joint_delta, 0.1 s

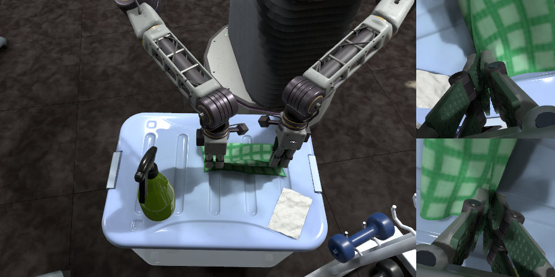R joints 42 52 -53 87 62 -85 -53, 582 -370 435, 0 -1 -100, 98 -19 0, 6. L joints 71 -11 -96 47 73 -66 -40, 615 -190 440, 14 -12 -98, -97 19 -16, 2. Torso joints 13. Camera 1094 -486 1276, -57 11 -81, 17 98 1

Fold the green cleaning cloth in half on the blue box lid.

R494488495479490516493501 L484486498466493515485498
